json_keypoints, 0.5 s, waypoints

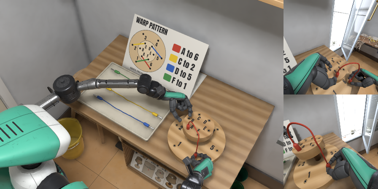R 605 -324 76, 33 70 -64, 91 -42 0, 2, tips 15 35 124, 16 59 125, 7 45 63, -10 43 56, -22 42 51. L 656 -204 203, -16 -65 -75, -97 26 -1, 20, tips 15 -23 124, 15 -71 126, 6 -44 74, -10 -40 66, -21 -39 59. Base. Camera 60 -647 1356, 38 45 -80, 72 -69 -5
{"right": {"points": [565.6, -408.0, 153.1, 595.0, -319.8, 76.4, 614.7, -329.0, 76.5], "thumb": [14.6, 35.4, 123.7], "index": [16.2, 59.3, 125.3], "middle": [6.6, 45.1, 62.8], "ring": [-9.9, 42.9, 55.8], "little": [-21.8, 42.0, 50.5]}, "left": {"points": [675.2, -126.3, 292.5, 636.4, -198.8, 202.9, 674.6, -209.0, 203.3], "thumb": [15.0, -22.7, 123.9], "index": [14.9, -70.8, 125.7], "middle": [5.8, -43.6, 74.2], "ring": [-9.9, -40.3, 66.1], "little": [-21.1, -39.0, 59.2]}, "base": [0.0, 0.0, 0.000]}

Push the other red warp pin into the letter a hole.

{"right": {"points": [566.1, -408.3, 148.3, 596.3, -320.5, 71.5, 614.6, -329.1, 71.6], "thumb": [16.6, 52.3, 117.7], "index": [18.9, 41.8, 118.8], "middle": [6.6, 45.2, 62.8], "ring": [-10.1, 43.1, 55.8], "little": [-21.4, 42.1, 50.4]}, "left": {"points": [675.2, -126.3, 292.6, 636.7, -198.9, 203.0, 674.3, -208.8, 203.4], "thumb": [14.9, -22.1, 123.9], "index": [14.7, -70.3, 125.6], "middle": [5.7, -43.8, 74.5], "ring": [-9.9, -40.4, 65.7], "little": [-21.1, -39.1, 58.3]}}
